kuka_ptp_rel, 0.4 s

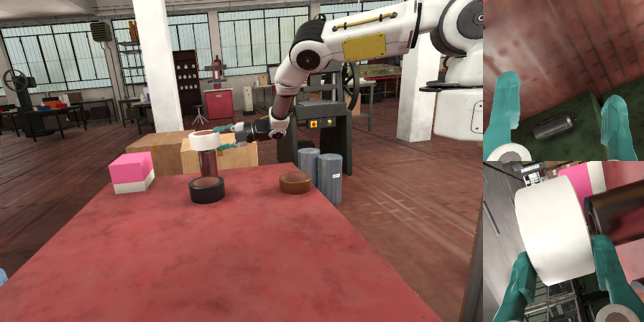R joints 76 85 -38 71 -24 -75 -45, 81 -799 140, 56 -82 -14, -8 11 -99, 48. L joints 15 51 65 76 134 -80 -132, 509 -14 317, 0 0 -100, 0 100 0, 72. Torso joints 734. Camera 708 -163 325, -72 -63 -29, -64 77 -9

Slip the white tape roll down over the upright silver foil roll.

R: PTP_REL {A1 0.47, A2 1.90, A3 0.59, A4 -1.27, A5 0.80, A6 -0.16, A7 -0.96}
R: GRIP(37.8)
